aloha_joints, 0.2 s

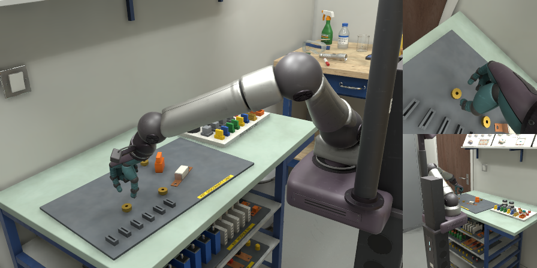R joints -87 52 -56 84 19 36 41, 484 427 69, 0 0 -100, 100 0 0, 23, tips 15 21 124, 15 73 126, 6 44 74, -10 40 66, -22 39 59. Torso joints 658. Base. Camera -256 1037 654, 56 -72 -41, -80 -60 -4
[-1.516, 0.906, -0.969, 1.464, 0.334, 0.629, 0.714, 0.24, 0.015, 0.021, 0.124, 0.015, 0.073, 0.126, 0.006, 0.044, 0.074, -0.010, 0.040, 0.066, -0.022, 0.039, 0.059, 0.658, 0.000, 0.000, 0.000]

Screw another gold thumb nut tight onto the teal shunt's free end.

[-1.509, 0.940, -0.946, 1.456, 0.346, 0.601, 0.727, 0.24, 0.015, 0.021, 0.124, 0.015, 0.073, 0.126, 0.006, 0.043, 0.073, -0.010, 0.040, 0.066, -0.022, 0.039, 0.059, 0.658, 0.000, 0.000, 0.000]
